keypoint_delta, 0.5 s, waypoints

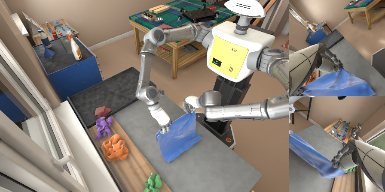R 57 805 521, 0 100 -1, 59 -1 -81, 0, tips 17 42 135, 26 53 135, 6 53 136, -11 52 131. L 226 805 643, -1 100 1, 59 2 -81, 0, tips 17 -43 136, 28 -54 136, 8 -55 136, -11 -51 131. Base. Camera 1061, -5 72 70, 100 7 0

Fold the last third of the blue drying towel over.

R479529527498499502503499495t503525489i496487495m499491495r500501500 L480527528499500500499500500t504472489i494514494m499509496r500500500 B500500500
